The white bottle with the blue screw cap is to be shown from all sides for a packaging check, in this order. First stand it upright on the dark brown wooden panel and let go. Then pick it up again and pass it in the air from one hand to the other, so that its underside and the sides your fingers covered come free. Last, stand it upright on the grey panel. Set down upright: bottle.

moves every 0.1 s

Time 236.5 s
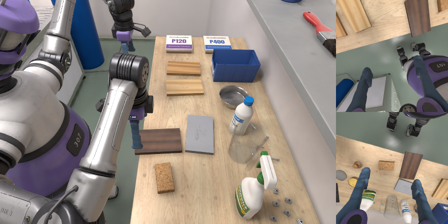C549 R484623340500600500503500600100e461601271 L467619426500600500497500400100e410564482

hold
hold
L501499500498497500500
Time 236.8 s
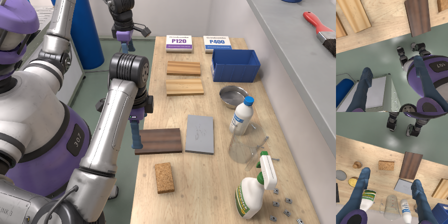C549 R484623340500600500503500600100e461601271 L467619426500600500497500400100e410564482

L502499501496493499500
L504498503493490498500e492504507
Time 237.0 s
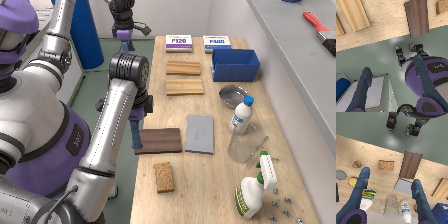C549 R484623340500600500503500600100e461601271 L467619426501600497502497400100e409564483

L505497503490486498500e489506509
L507495503487481499500e487508511
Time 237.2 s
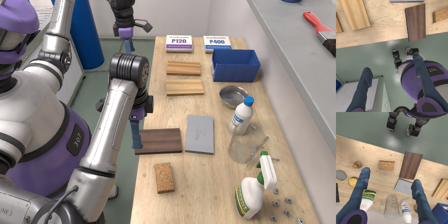C549 R484623340500600500503500600100e461601271 L468619427503599490512490401100e407566485

L509494505484477499500e485512514
L511492506481474500500e483515516
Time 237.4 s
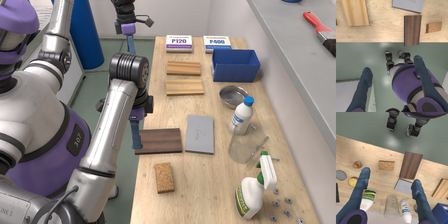C549 R484623340500600500503500600100e461601271 L470617428506598479529478407100e403568488

L513490507477470501500e483518518
L516488508474468502500e482521519
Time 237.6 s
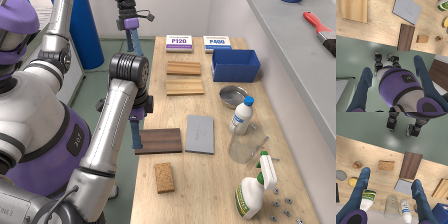C549 R484623340500600500503500600100e461601271 L473615430512593464549464421100e400572492

L519486510471466504500e482525519
L521485512467465507500e483530519
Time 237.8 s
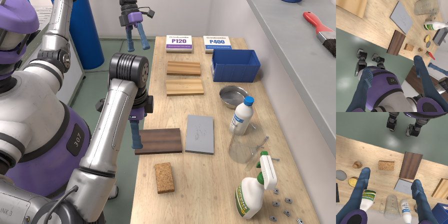C549 R484623340500600500503500600100e461601271 L477612432520584449568450445100e396577496

L524483515463464510500e485533519
L527482519460464513500e488537519
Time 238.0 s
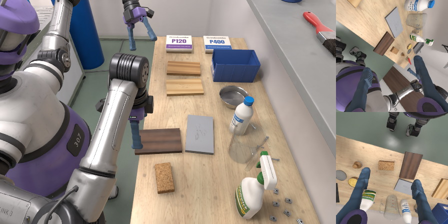C549 R484623340500600500503500600100e461601271 L482608435530569434582446481100e392584501

L529483522456466516500e491541518
L532485524452468519500e496542515
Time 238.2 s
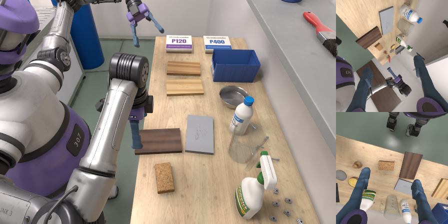C549 R484623340500600500503500600100e461601271 L489604439542549424588457521100e390593505

L534488524450471522500e501545513
L537493525448475525500e508545510
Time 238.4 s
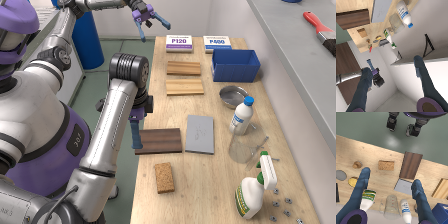C549 R484623340500600500503500600100e461601271 L496602445553527420585486552100e391603508

L539499523446480528500e514544507
L542506519445484530500e519544504
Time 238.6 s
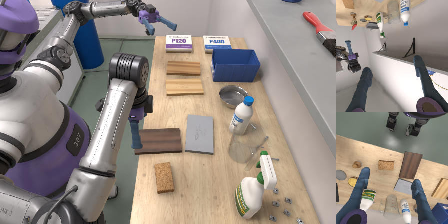C549 R484623340500600500503500600100e461601271 L505601450562507422574527561100e393613509

L544512513445487532500e525542501
L547519505446490533500e530539497
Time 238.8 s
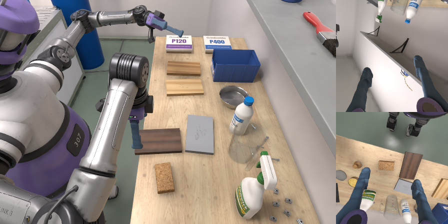C549 R484623340500600500503500600100e461601271 L514604453570492429556567548100e399622509

L548523495447494534500e535532493
L547527484449497534500e538525490
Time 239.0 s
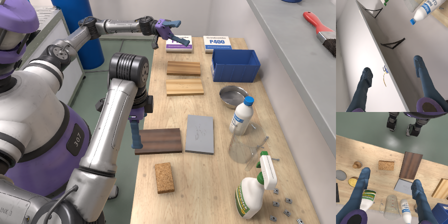C549 R484623340500600500503500600100e461601271 L525608452576484437533593516100e407630508

L545532474452498535500e540519487
L542534465456499535500
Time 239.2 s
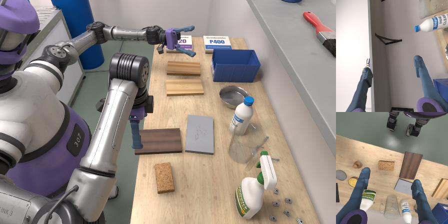C549 R484623340500600500503500600100e461601271 L535615446581483444507598480100e416634505

L538534457461500534500
L533535452465500533500
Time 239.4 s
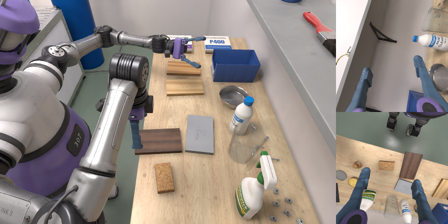C549 R484623340500600500503500600100e461601271 L542621440584487447488590458100e425636501

L527535451469498533500e540498478
L521535452474497531500e537492478
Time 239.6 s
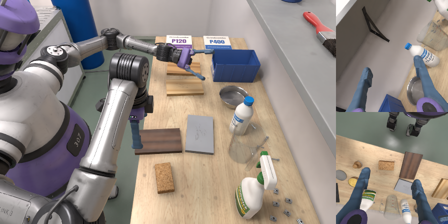C549 R484623340500600500503500600100e461601271 L550631426587498450463565433100e434637495

L516534456478495529500e532489479
L512533461482494527500e529487479
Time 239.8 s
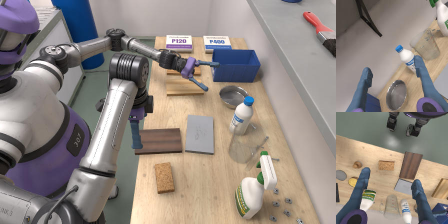C549 R484623340500600500503500600100e461601271 L554638416588509453454543423100e441635491

L508531468486492523500e526483480
L505528475490491520500e523482481
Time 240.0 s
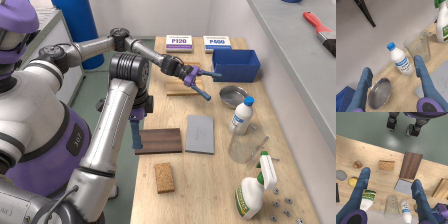C549 R484623340500600500503500600100e461601271 L556646409588520456452526416100e447631486

L504525481492491518500e520481482
L503522486494490515500e517483483
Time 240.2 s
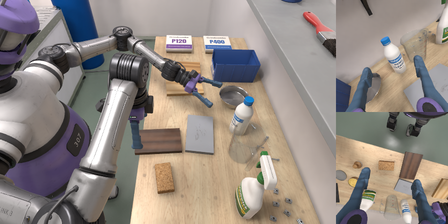C549 R484623340500600500503500600100e461601271 L557651404587529460455514412100e452628482

L502518491495490512500e513485486
L501515495497492510500e512486487
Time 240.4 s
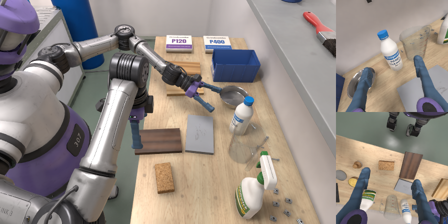C549 R484623340500600500503500600100e461601271 L558655402587536466461506408100e455625479

L501512498498493508500e509489490
L501508498498494506500e507492492
